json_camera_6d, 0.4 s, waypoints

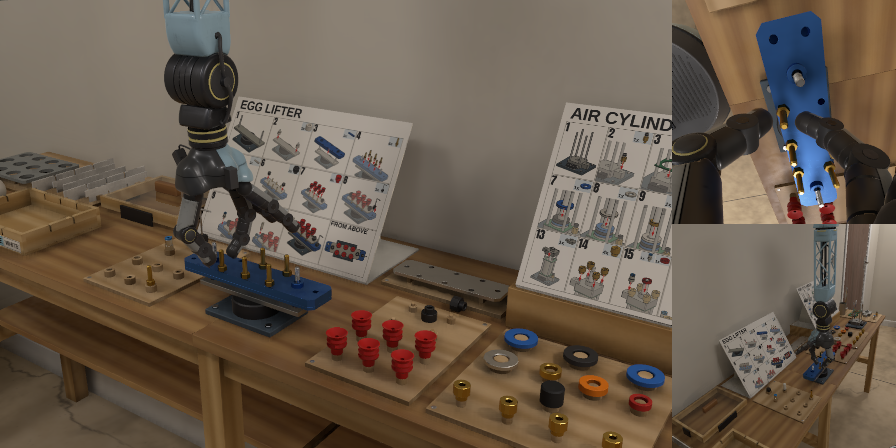R -187 40 1245, 4 92 39, 77 -28 58, 21, tips 0 -23 175, 30 125 157, 0 21 178, -30 124 157. Base. Camera 1381, -1 -93 -36
{"arm": {"position": [-0.187, 0.040, 1.245], "rotation": [-0.638, -0.273, 0.720, 0.769, -0.279, 0.575], "gripper": 0.021, "thumb": [0.000, -0.023, 0.175], "index": [0.030, 0.125, 0.157], "middle": [0.000, 0.021, 0.178], "ring": [-0.030, 0.124, 0.157]}, "base": [0.000, 0.000, 0.000]}

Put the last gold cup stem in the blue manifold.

{"arm": {"position": [-0.192, 0.003, 1.233], "rotation": [-0.671, -0.254, 0.697, 0.740, -0.285, 0.609], "gripper": 0.021, "thumb": [0.000, -0.023, 0.175], "index": [0.030, 0.124, 0.157], "middle": [0.000, 0.022, 0.178], "ring": [-0.030, 0.124, 0.157]}, "base": [0.000, 0.000, 0.000]}
